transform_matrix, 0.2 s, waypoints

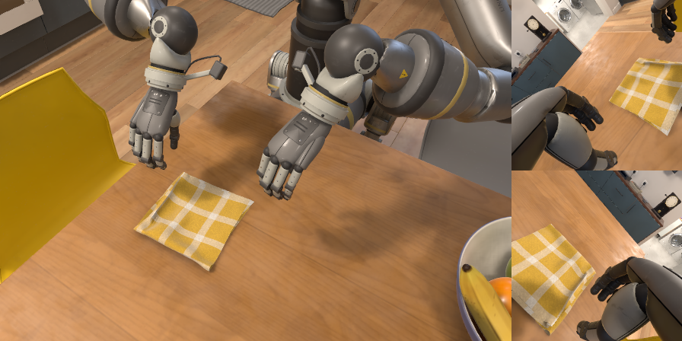R 622 -10 828, 0 0 -100, 98 21 0, 35, tips 12 16 104, 18 63 105, 3 63 105, -11 64 102, -24 65 92. L 592 198 876, 0 -1 -100, -97 25 0, 35, tips 12 -15 105, 18 -63 105, 3 -63 105, -11 -63 102, -23 -65 92. Camera 944 364 1338, -56 -34 -76, -54 84 2
right matrix: -0.209 0.978 -0.003 0.622 0.978 0.209 -0.001 -0.010 0.000 -0.003 -1.000 0.828; gripper: 0.035; thumb: 0.012 0.016 0.104; index: 0.018 0.063 0.105; middle: 0.003 0.063 0.105; ring: -0.011 0.064 0.102; little: -0.024 0.065 0.092
left matrix: -0.249 -0.969 -0.004 0.592 -0.969 0.249 -0.006 0.198 0.006 0.003 -1.000 0.876; gripper: 0.035; thumb: 0.012 -0.015 0.105; index: 0.018 -0.063 0.105; middle: 0.003 -0.063 0.105; ring: -0.011 -0.063 0.102; little: -0.023 -0.065 0.092

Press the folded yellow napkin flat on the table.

right matrix: -0.210 0.978 -0.005 0.614 0.978 0.210 -0.001 -0.033 0.000 -0.005 -1.000 0.857
left matrix: -0.249 -0.969 -0.005 0.592 -0.969 0.249 -0.005 0.198 0.006 0.003 -1.000 0.876; thumb: 0.013 -0.015 0.105; index: 0.018 -0.064 0.105
